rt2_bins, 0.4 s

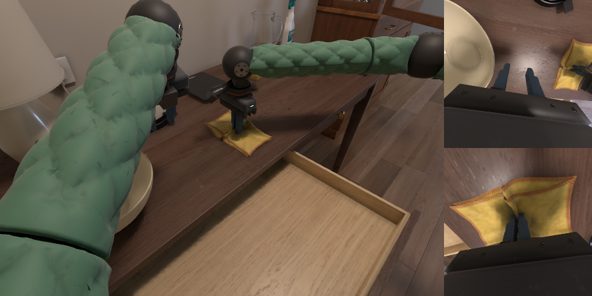R 921 -24 775, 0 0 -100, 100 -9 0, 5. L 921 226 921, 26 -3 -97, -10 -100 0, 34. Camera 488 441 1228, 56 -52 -64, -69 -72 -2

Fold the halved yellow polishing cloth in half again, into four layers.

0 128 128 133 128 128 128 255 128 128 128 128 128 128 176
